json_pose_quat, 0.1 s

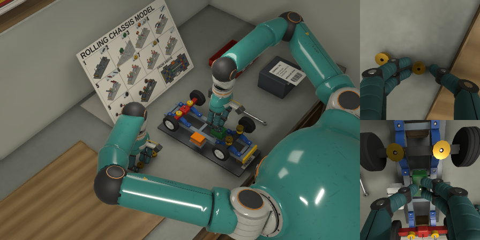R 390 -52 109, 0 1 -100, -8 100 1, 3, tips 0 -12 146, 12 9 146, -12 9 146. L 518 184 19, -1 0 -100, -24 97 0, 30, tips 0 24 146, 12 -23 147, -12 -23 146. Base. Camera -257 808 1315, 46 -49 -74, -73 -68 -1
{"right": {"position": [0.390, -0.052, 0.109], "rotation": [0.002, -0.040, 0.999, 0.006], "gripper": 0.003, "thumb": [0.000, -0.012, 0.146], "index": [0.012, 0.009, 0.146], "middle": [-0.012, 0.009, 0.146]}, "left": {"position": [0.518, 0.184, 0.019], "rotation": [0.003, 0.120, -0.993, 0.000], "gripper": 0.030, "thumb": [0.000, 0.024, 0.146], "index": [0.012, -0.023, 0.147], "middle": [-0.012, -0.023, 0.146]}, "base": [0.000, 0.000, 0.000]}

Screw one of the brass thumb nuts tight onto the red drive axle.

{"right": {"position": [0.390, -0.054, 0.100], "rotation": [-0.001, -0.040, 0.999, 0.002], "gripper": 0.009, "thumb": [0.000, -0.011, 0.146], "index": [0.012, 0.014, 0.149], "middle": [-0.012, 0.015, 0.149]}, "left": {"position": [0.520, 0.184, 0.020], "middle": [-0.012, -0.023, 0.147]}}
